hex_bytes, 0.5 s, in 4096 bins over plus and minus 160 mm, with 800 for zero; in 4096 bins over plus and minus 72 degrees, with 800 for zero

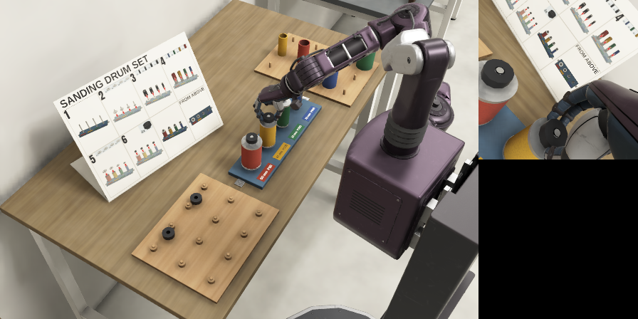R 76 990 1042, 0 100 0, -92 0 38, 24, tips 6 21 104, 22 57 105, 5 59 105, -8 35 47, -18 35 42. Base. Camera 1107, 0 74 67, 100 0 0

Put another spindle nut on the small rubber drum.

80080080080080080072A84777A80E7F687A8048028648018027EA82E8057F2832800800800
